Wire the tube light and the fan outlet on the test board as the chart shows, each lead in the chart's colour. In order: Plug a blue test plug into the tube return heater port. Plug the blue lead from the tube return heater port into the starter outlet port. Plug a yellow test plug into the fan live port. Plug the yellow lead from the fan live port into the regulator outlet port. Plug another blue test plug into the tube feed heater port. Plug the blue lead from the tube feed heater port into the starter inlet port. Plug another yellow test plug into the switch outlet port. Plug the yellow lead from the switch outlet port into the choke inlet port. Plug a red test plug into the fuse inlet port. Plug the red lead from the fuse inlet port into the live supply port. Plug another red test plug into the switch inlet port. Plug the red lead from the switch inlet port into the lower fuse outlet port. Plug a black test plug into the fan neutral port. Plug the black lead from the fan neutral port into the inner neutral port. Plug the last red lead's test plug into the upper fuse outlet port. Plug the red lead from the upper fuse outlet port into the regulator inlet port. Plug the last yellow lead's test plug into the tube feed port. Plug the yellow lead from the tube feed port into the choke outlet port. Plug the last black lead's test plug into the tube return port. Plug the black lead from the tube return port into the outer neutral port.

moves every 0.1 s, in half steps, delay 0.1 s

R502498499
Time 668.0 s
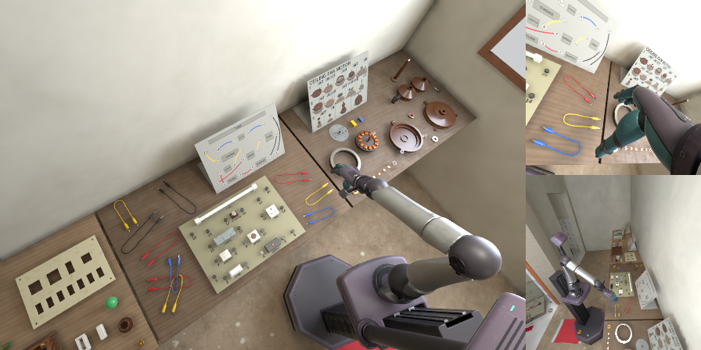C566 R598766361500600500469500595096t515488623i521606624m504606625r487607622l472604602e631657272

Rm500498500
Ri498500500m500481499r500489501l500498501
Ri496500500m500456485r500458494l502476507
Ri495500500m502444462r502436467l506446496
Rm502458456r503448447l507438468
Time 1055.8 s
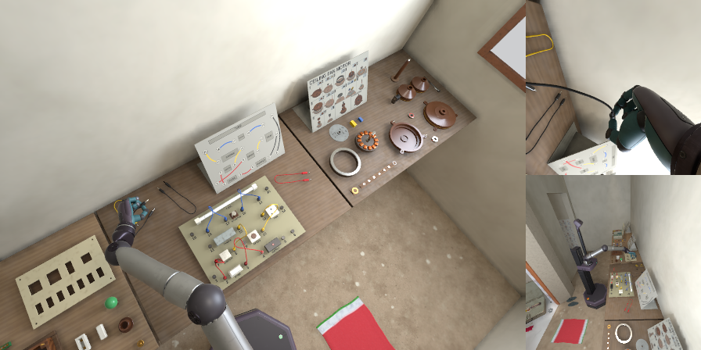C566 R405763333548560564427486567002t517534606i518557608m507545563r490543557l478542552e478702246

R504394494506508508500
R504394494506508508500
R502392495508508508500
R504392494508508508500
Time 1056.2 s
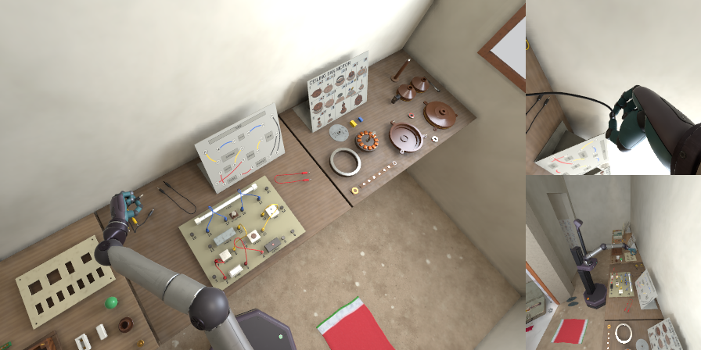C566 R405745332547560564431480569002t517534606i518557608m507545563r490543557l478542552e480697243

R506392493505508507500
R512394488505508507500
R516396482504506505500
R527398476504506505500
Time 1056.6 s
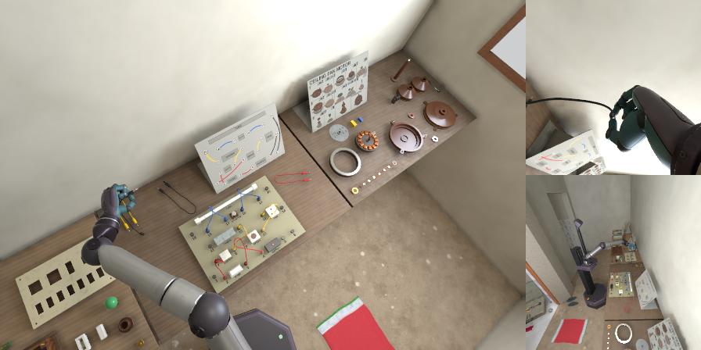C566 R405730331548560564434476571001t517534606i518557608m507545563r490543557l478542552e480693240

R533402471504506505500
R543406468504508505500
R547410467504508505500
R551412463502506506500
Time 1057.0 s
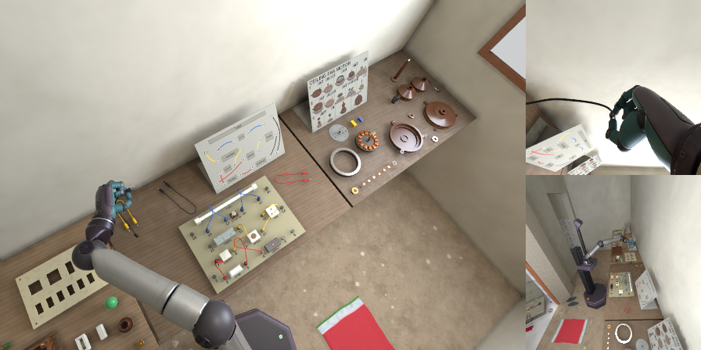C566 R411712326549559564438472573001t517534606i518557608m507545563r490543557l478542552e486684235

R553414462502506506500
R555418457502506504500
R558422453502506504500
R560426452502506504500
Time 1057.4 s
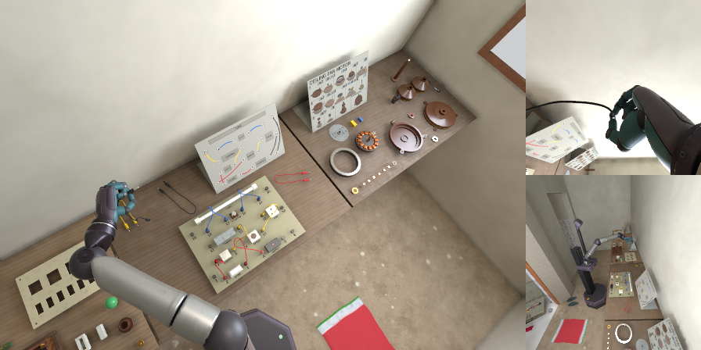C566 R419698320549560563441469575001t517534606i518556608m507545563r490543557l478542552e494675229

R566430450502506504500
R569434447502506504500
R570440446
R566448446501504502500
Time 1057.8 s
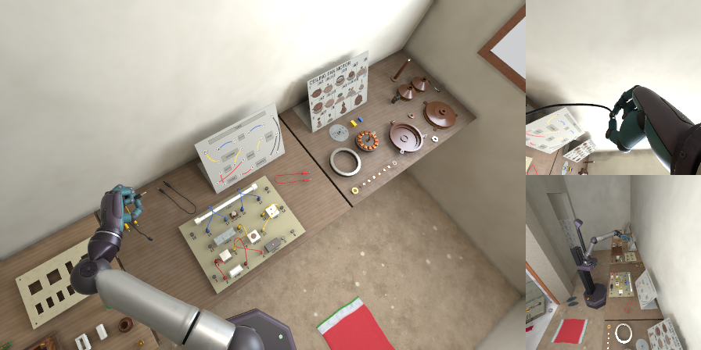C566 R429687312550560563444467576001t517534606i518556608m507545563r490543557l478542552e503667220

R558456453
R547468462501502502500t502506497r500500499l500500499
R536478472
hold
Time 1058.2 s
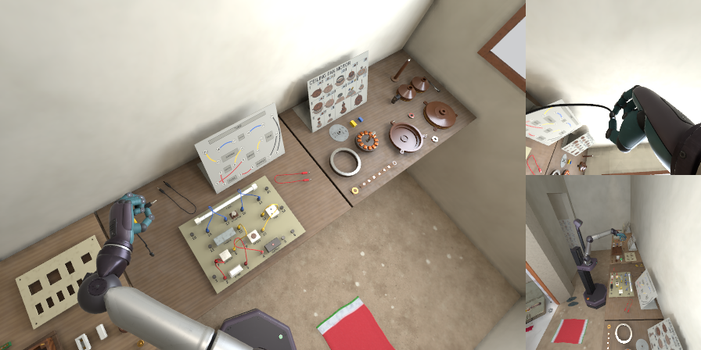C566 R438680304550560562445466577002t517534606i519556608m507545563r490543556l478542551e510662212

R511494491500502500500
hold
hold
hold
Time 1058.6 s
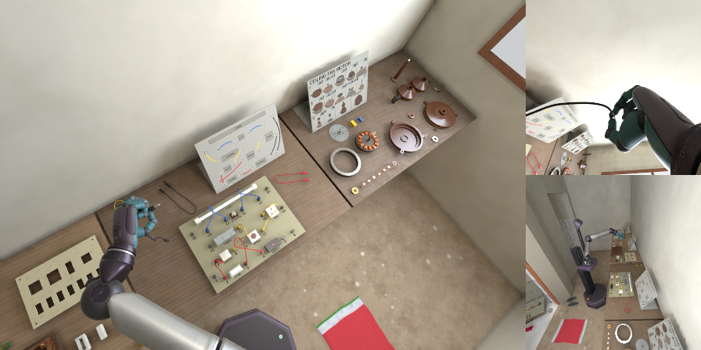C566 R440680303551560562446466577002t518534606i519556608m507545563r490543556l478542551e510662211

hold
hold
R506496498
hold
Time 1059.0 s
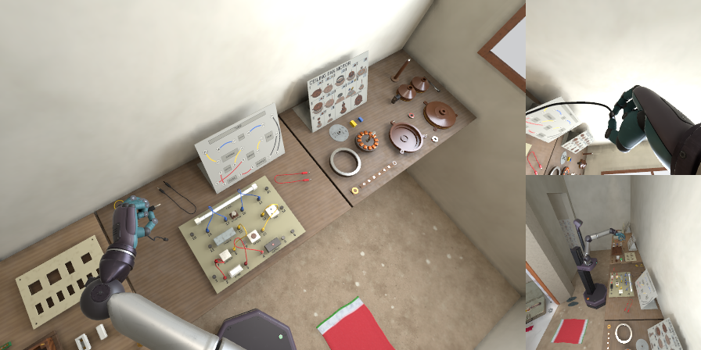C566 R440679303551560562446466577002t518534606i519556608m507545563r490543556l478542551e510662211

hold
R506498498
hold
hold
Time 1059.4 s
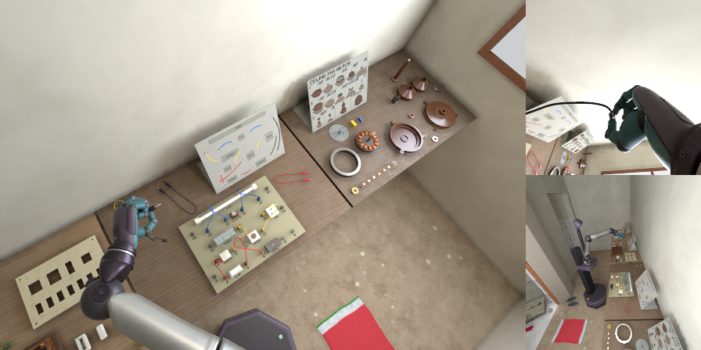C566 R440679303551560562446466577002t518534606i519556608m507545563r490543556l478542551e511662211

hold
hold
hold
hold
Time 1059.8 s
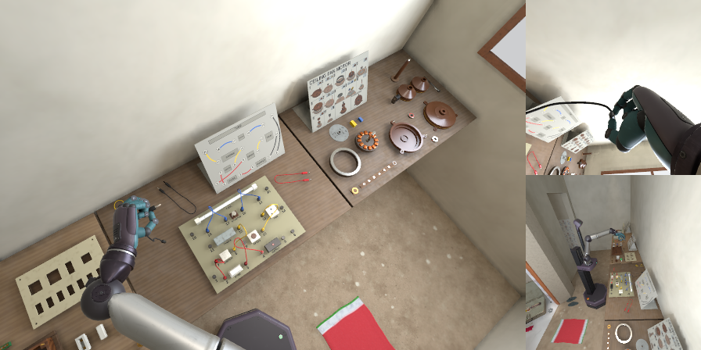C566 R440679303551560562446466577002t518534606i519556608m507545563r490543556l478542551e511662211

hold
hold
hold
hold
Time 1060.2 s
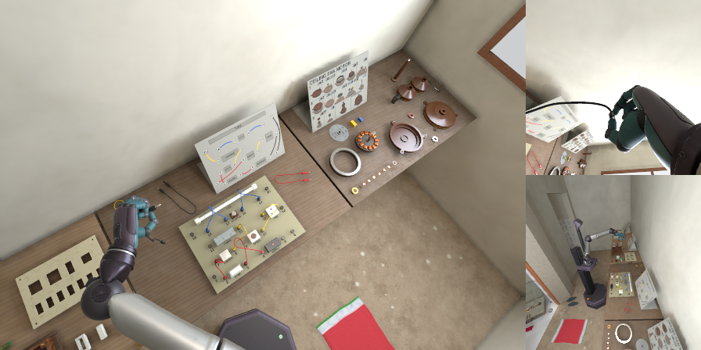C566 R440679303551560562446466577002t518534606i519556608m507545563r490543556l478542551e511662211

hold
hold
hold
hold
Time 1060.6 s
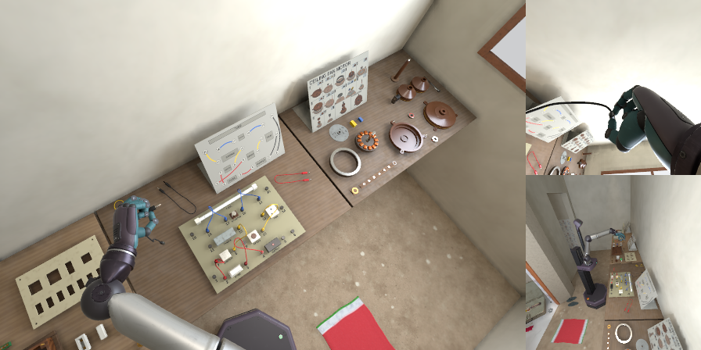C566 R440679303551560562446466577002t518534606i519556608m507545563r490543556l478542551e511662211

hold
hold
Rt500507497
hold
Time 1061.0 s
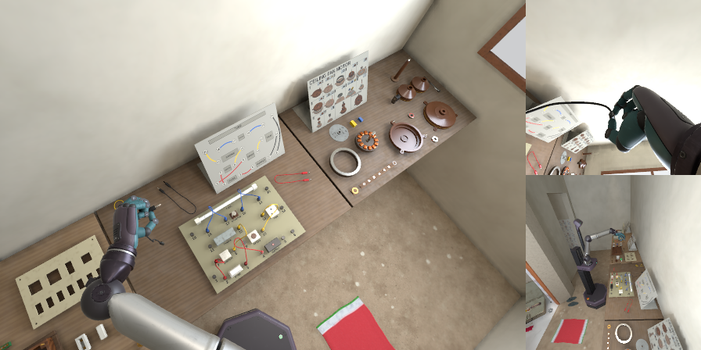C566 R440679303551560562446466577002t518534606i519556608m507545563r490543556l478542551e511662211

hold
hold
hold
hold
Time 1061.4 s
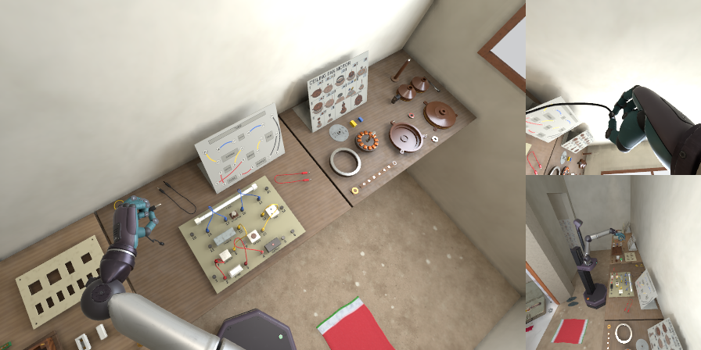C566 R440679303551560562446466577001t517534606i519556608m507545563r490543556l478542551e511662211

hold
hold
hold
hold
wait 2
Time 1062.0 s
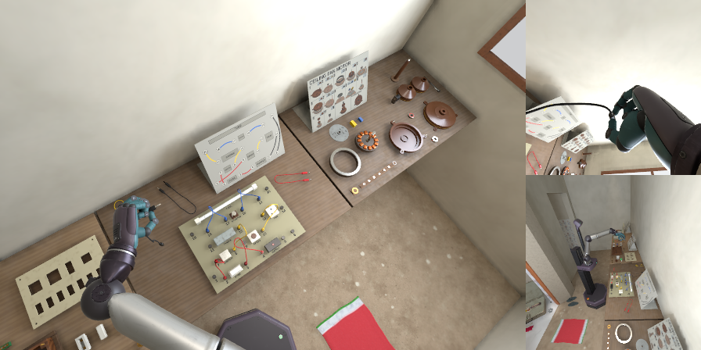C566 R440679303551560562446466577001t517534606i519556608m507545563r490543556l478542551e511662211

hold
B501497500
B502491500
B504483500
B507476500
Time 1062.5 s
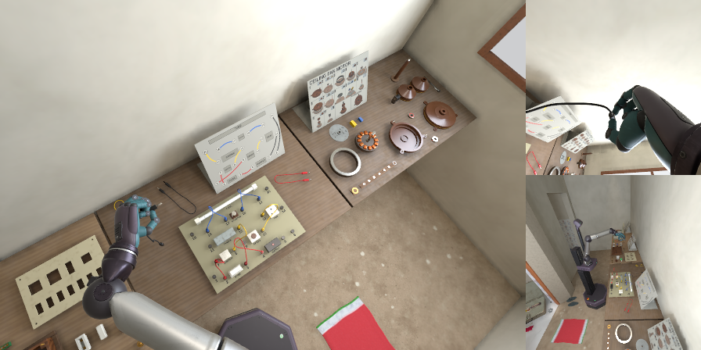C566 R443679305551560562446466577001t517534606i519556608m507545563r490543556l478542551e514661213

B509469500
B510462500
B512455500
B514449500
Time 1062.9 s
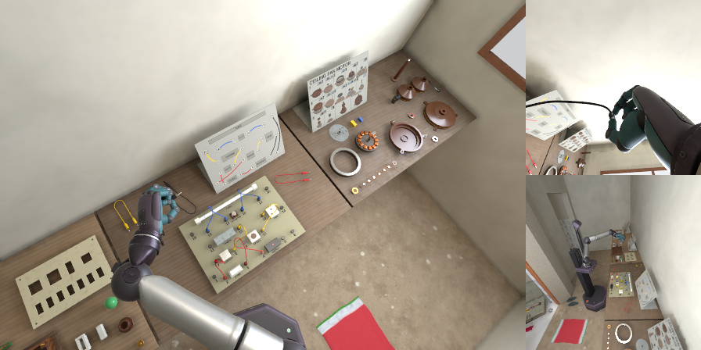C566 R454679312551560562446466577001t517534606i519556608m507545563r490543556l478542551e523661219

B515444500
B516440500
B517437501
B518434501
